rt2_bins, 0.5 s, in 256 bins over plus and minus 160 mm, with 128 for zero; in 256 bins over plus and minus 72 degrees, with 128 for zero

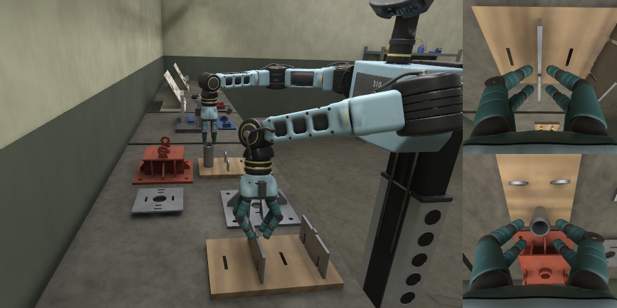R 575 -315 138, 0 0 -100, 2 100 0, 46, tips 19 -31 131, 19 31 131, -19 31 131, -19 -31 131. L 507 264 101, 0 21 -98, -100 0 0, 19, tips 19 17 131, 19 -18 131, -19 -18 131, -19 18 131. Base. Camera 659 820 498, -14 -93 -35, -99 14 3

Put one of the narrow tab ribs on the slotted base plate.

0 128 128 128 128 128 128 149 128 128 128 128 128 128 128 128 128 128 128 128 128 127 115 128 128 128 251 128 121 128 128 135 128 128 134 128 128 121 128 128 128 128
